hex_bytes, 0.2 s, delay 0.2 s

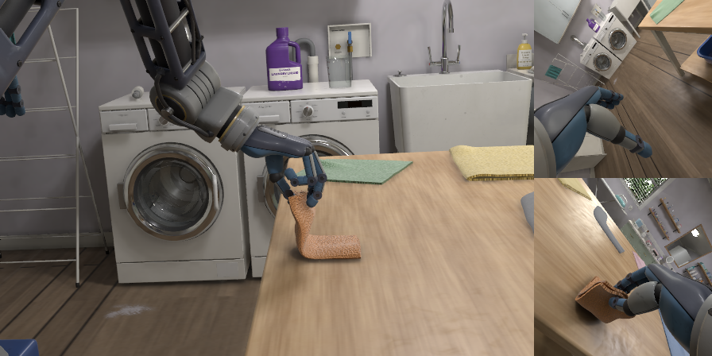R 36 241 935, 24 97 -2, 97 -24 -7, 6, tips 13 28 104, 20 46 105, 5 47 105, -9 34 55. L -370 103 961, 0 100 0, -7 0 -100, 81, tips 13 10 103, 18 -89 104, 3 -89 105, -11 -90 102. Camera 318, -1 22 98, 100 6 0

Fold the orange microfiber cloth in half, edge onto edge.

80A89A84B9628017E9F328008008008008008008008008008008008007FE8008008008007FF000800800800800800800800800800800800800
